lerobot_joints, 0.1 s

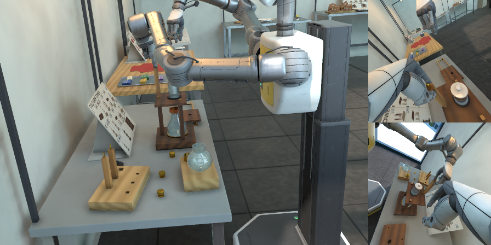R joints 91 111 -65 103 140 -83 -42, 462 -478 465, 0 0 -100, 45 89 0, 18, tips 15 27 134, 17 75 135, 7 47 80, -11 44 71. L joints 91 6 -41 71 90 -81 -3, 577 -264 390, -17 -5 -98, -6 100 -4, 6, tips 16 -35 133, 17 -65 135, 7 -49 68, -11 -46 60. Torso joints 655. Base. Camera 455 1425 727, 1 -94 -35, -100 2 -7
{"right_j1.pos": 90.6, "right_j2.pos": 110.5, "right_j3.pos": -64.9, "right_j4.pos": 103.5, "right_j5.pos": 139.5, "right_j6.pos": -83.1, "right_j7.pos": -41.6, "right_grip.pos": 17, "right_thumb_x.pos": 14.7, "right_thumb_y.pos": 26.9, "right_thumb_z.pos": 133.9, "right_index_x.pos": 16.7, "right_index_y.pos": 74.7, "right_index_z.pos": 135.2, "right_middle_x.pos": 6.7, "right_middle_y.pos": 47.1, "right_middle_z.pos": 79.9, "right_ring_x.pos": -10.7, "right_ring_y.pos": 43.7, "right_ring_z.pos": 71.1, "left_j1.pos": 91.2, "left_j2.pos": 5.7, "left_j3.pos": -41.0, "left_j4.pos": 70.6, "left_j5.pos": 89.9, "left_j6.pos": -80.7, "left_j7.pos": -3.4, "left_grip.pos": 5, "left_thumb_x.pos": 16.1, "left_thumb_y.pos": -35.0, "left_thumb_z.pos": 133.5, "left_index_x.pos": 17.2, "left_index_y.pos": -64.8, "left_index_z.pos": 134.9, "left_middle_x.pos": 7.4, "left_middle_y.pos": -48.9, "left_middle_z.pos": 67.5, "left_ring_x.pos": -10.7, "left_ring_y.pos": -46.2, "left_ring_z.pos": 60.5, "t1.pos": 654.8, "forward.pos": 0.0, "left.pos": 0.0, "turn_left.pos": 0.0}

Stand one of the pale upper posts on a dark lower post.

{"right_j1.pos": 90.6, "right_j2.pos": 110.5, "right_j3.pos": -64.9, "right_j4.pos": 103.4, "right_j5.pos": 139.5, "right_j6.pos": -83.1, "right_j7.pos": -41.6, "right_grip.pos": 17, "right_thumb_x.pos": 14.4, "right_thumb_y.pos": 26.5, "right_thumb_z.pos": 134.4, "right_index_x.pos": 16.4, "right_index_y.pos": 74.7, "right_index_z.pos": 135.1, "right_middle_x.pos": 6.7, "right_middle_y.pos": 47.3, "right_middle_z.pos": 80.1, "right_ring_x.pos": -10.7, "right_ring_y.pos": 43.0, "right_ring_z.pos": 70.6, "left_j1.pos": 91.0, "left_j2.pos": 5.9, "left_j3.pos": -41.2, "left_j4.pos": 71.3, "left_j5.pos": 89.4, "left_j6.pos": -80.4, "left_j7.pos": -2.4, "left_grip.pos": 0, "left_thumb_x.pos": 18.1, "left_thumb_y.pos": -61.0, "left_thumb_z.pos": 123.5, "left_index_x.pos": 21.9, "left_index_y.pos": -39.9, "left_index_z.pos": 124.4, "left_middle_x.pos": 7.3, "left_middle_y.pos": -48.0, "left_middle_z.pos": 68.1, "left_ring_x.pos": -10.7, "left_ring_y.pos": -45.7, "left_ring_z.pos": 60.4, "t1.pos": 654.7, "forward.pos": 0.1, "left.pos": 0.0, "turn_left.pos": 0.0}
